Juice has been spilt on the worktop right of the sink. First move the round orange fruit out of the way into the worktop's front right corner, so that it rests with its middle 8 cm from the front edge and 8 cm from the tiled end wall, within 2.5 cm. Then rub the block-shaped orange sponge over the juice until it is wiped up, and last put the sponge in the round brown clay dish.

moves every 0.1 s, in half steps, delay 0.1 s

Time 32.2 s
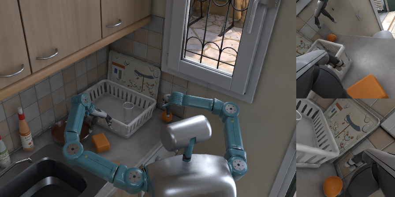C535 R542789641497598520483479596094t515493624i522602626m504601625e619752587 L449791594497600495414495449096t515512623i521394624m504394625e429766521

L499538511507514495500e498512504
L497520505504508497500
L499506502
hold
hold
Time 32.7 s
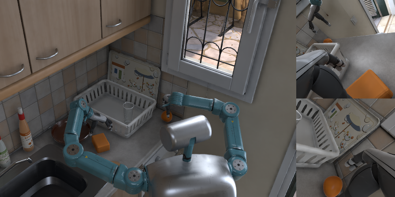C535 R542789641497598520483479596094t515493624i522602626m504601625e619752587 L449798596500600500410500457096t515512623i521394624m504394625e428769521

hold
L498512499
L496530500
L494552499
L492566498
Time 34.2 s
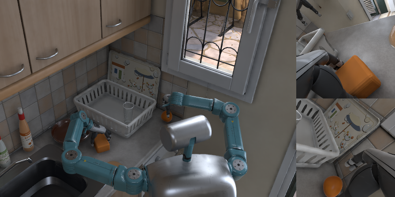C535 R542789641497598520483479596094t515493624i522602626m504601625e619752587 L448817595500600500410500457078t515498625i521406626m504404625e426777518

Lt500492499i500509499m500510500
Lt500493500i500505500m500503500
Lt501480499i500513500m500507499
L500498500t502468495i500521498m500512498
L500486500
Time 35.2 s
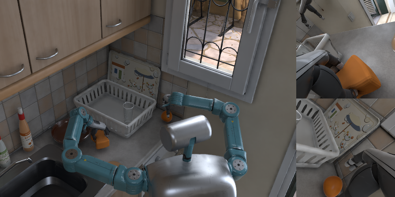C535 R542789641497598520483479596094t515493624i522602626m504601625e619752587 L448810595500600500410500457034t516476624i521428625m504425625e427775519

Lt500499500i500502500
Lt500498500i500502500m500503500
Lt500498500i500501500
Lm500502500
L503500499t500498500i500501500
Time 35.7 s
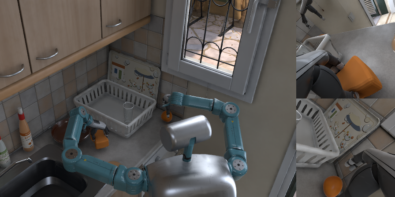C535 R542789641497598520483479596094t515493624i522602626m504601625e619752587 L448810595500600500410500457041t515482624i521427625m504426626e427775519

L512500488500502500500e496494489
L526500475500506500500e493492477
L549502455500510500500e489504463
L570504438500514500500e487508454
L576508426500516500500i500501500e488508452
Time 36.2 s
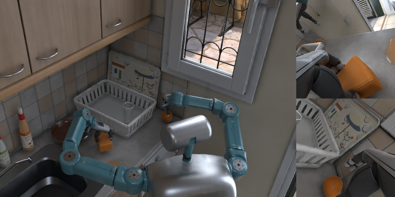C535 R542789641497598520483480596094t515493624i522602626m504601625e619752587 L458811586499600500407500463042t515483625i521426626m504426626e425775512

L575508423500518500500t500497500e490506455
L571518427498516499500
L566530436499516497500
L561536443499516497500
L557534446498514499500
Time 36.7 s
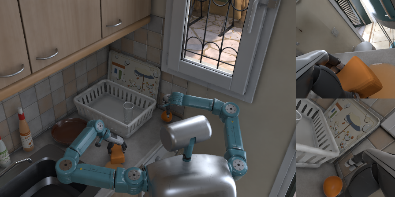C535 R542789641497598520483479596094t515493624i522602626m504601625e619752587 L476816569499600501402500478042t515483625i521426626m504426626e423777502

L548524446498508499500
L533512445
L498506450
L462504459
L440502469
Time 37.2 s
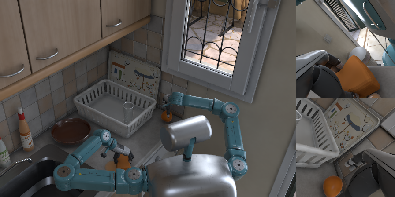C535 R542789641497598520483479596094t515493624i522602626m504601625e619752587 L480819555500600501402500481042t514483625i521426626m504426626e422779492

L430502479
L426502493
L429502505
L447502523
L471502537
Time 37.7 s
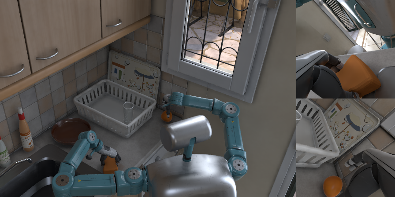C535 R542789641497598520483479596094t515493624i522602626m504601625e619752587 L464819554500600500402500481042t515483625i521426626m504426626e423780485

L507500541
L540502537
L560502527
L567500517
L568500506e500492531
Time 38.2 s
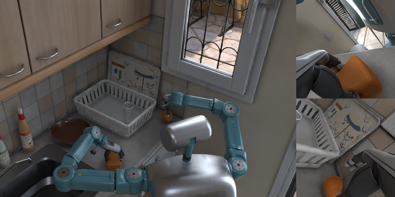C535 R542789641497598520483479596094t515493624i522602626m504601625e619752587 L472819562499600500402499481042t515483625i521426626m504426626e422779495

L560500496e501490521
L534502476
L506506461
L473506460
L448504466
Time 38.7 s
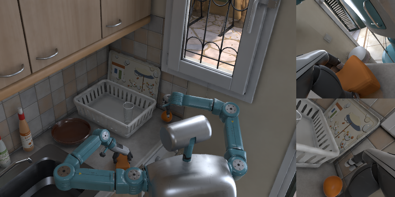C535 R542789641497598520483479596094t515493624i522602626m504601625e619752587 L481820557499600500402500481041t515483625i521426626m504426626e422778496

L433502477
L430502488
L428502503
L430502515
L439498530
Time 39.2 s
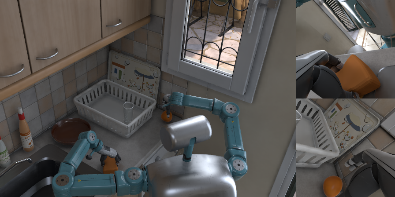C535 R542789641497598520483479596094t515493624i522602626m504601625e619752587 L462820554500600500402500481041t515482625i521426626m504426626e423780485

L447490545500496500500
L449472555500484500500
L447456559499476502500
L446448561501472503500
L449450560501472503500
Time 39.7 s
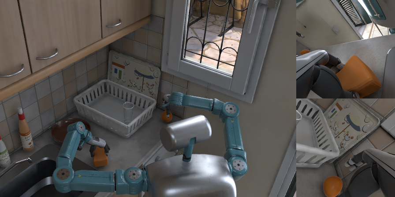C535 R542789641497598520483479596094t515493624i522602626m504601625e619752587 L448811568500600500406500467041t515482625i521426626m504426626e422778495

L459460547502476501500
L472472531502484501500
L486486515
Le498490504
L500500500
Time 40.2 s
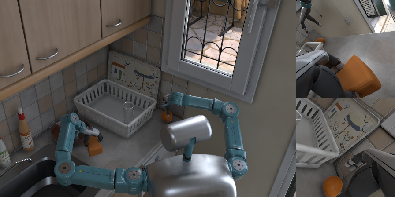C535 R542789641497598520483479596094t515493624i522602626m504601625e619752587 L441805576500600500411500455041t515482625i521426626m504426626e423776500

hold
hold
L489498513500490500500
L478492527500480500500
L457488548500468500500
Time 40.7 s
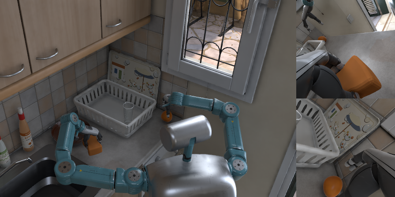C535 R542789641497598520483479596094t515493624i522602626m504601625e619752587 L439804578500600500414500449041t515482625i521426626m504426626e423775501

L441484563500458500500
L443486563500454500500
L451488561502454501500
L449494564501452503500
L443498572499448502500
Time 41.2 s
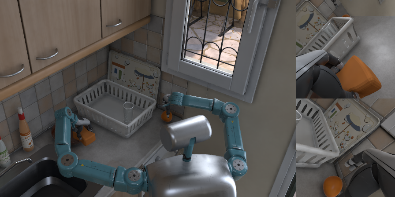C535 R542789641497598520483479596094t515493624i522602626m504601625e619752587 L426801593500600500438500422041t515482625i521426626m504426626e424773509

L441498576500448500500
L440498573502448501500e520480554
L445502564501448503500
L451506556501450503500
L459524544501462503500
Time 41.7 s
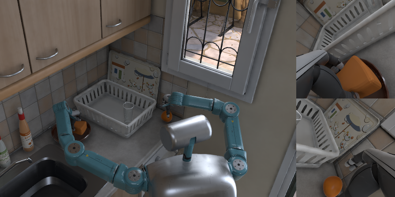C535 R542789641497598520483479596094t515493624i522602626m504601625e619752587 L411801611501600499480499402041t515482625i521426626m504426626e429769523

L466540534502478501500
L476548522502490501500
L489550513
L497544505
L499534502
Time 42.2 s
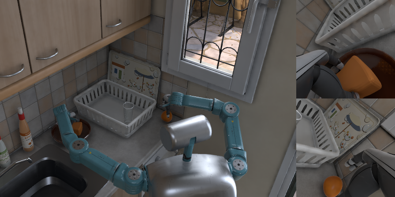C535 R542789641497598520483479596094t515493624i522602626m504601625e619752587 L405812618500600500495500400041t515482625i521426626m504426626e432772531

L500518500
hold
hold
Lt500498500m500501500
Lt500504501i500495501m500494501
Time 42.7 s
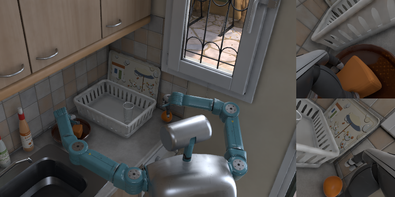C535 R542789641497598520483479596094t515493624i522602626m504601625e619752587 L405816618500600500495500400041t515482625i521426626m504426626e432775530

Lt500515501i500483501m500483501
Lt500522500i500478500m500477500
Lt500519499i500480499m500481499
Lm500488498
L500498500
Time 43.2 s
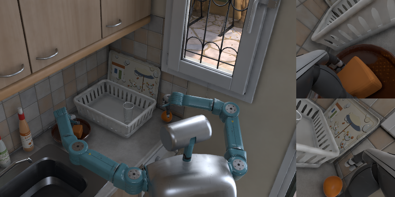C535 R542789641497598520483479596094t515493624i522602626m504601625e619752587 L405816618500600500495500400087t515505625i521402626m504403626e432775530

L501484498
L504464497
L508438493
L513420486
L522418468e487462467
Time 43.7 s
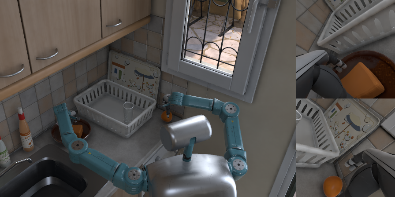C535 R542789641497598520483479596094t515493624i522602626m504601625e619752587 L406806617500600500495500400092t515506625i521400626m504400625e432772530

L532424451
L542440436
L548456432
L541470447
L528480465
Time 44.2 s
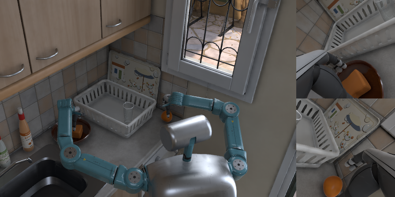C535 R542789641497598520483479596094t515493624i522602626m504601625e619752587 L416789603499600500495500400092t515507625i521400626m504400625e427766515

L514490485
L504498495
hold
L500500500
hold
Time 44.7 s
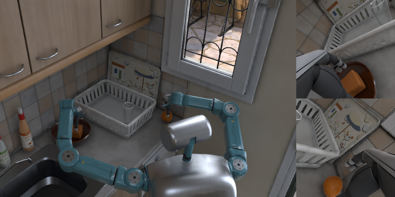C535 R542789641497598520483479596094t515493624i522602626m504601625e619752587 L418787599500600500495500400092t515507625i521400626m504400625e425767510

L500500500
hold
hold
hold
hold
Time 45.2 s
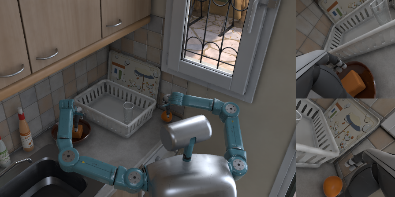C535 R542789641497598520483479596094t515493624i522602626m504601625e619752587 L418787599500600500495500400092t515507625i521400626m504400625e425767510

hold
hold
hold
hold
hold
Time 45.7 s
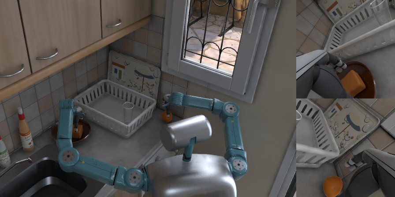C535 R542789641497598520483479596094t515493624i522602626m504601625e619752587 L418787599500600500495500400092t515507625i521400626m504400625e425767510

hold
hold
hold
hold
hold
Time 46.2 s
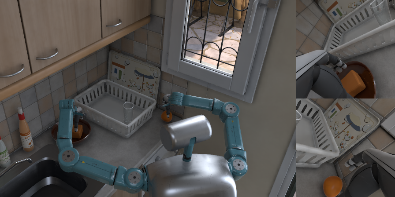C535 R542789641497598520483479596094t515493624i522602626m504601625e619752587 L418787599500600500495500400092t515507625i521400626m504400625e425767510

done
